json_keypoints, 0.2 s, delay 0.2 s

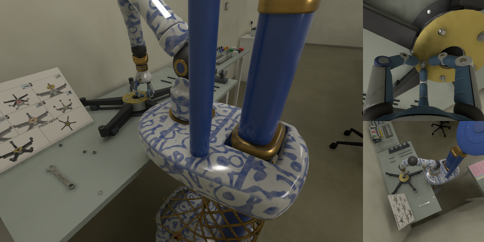R 468 -167 850, 0 0 -100, 100 -8 0, 24, tips 0 -20 132, 17 10 132, -17 10 133. Base. Camera -230 452 1296, 49 -66 -56, -82 -58 -3
{"arm": {"points": [467.5, -167.1, 970.5, 445.9, -165.6, 850.4, 489.5, -169.3, 850.5], "thumb": [0.0, -20.0, 132.3], "index": [17.5, 9.6, 132.5], "middle": [-17.1, 9.9, 132.6]}, "base": [0.0, 0.0, 0.000]}

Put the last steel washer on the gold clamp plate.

{"arm": {"points": [446.8, -128.7, 1007.3, 425.1, -127.3, 887.2, 469.0, -131.0, 887.3], "thumb": [0.0, -19.6, 132.3], "index": [17.3, 9.6, 132.4], "middle": [-17.3, 9.9, 132.5]}, "base": [0.0, -0.1, 0.000]}
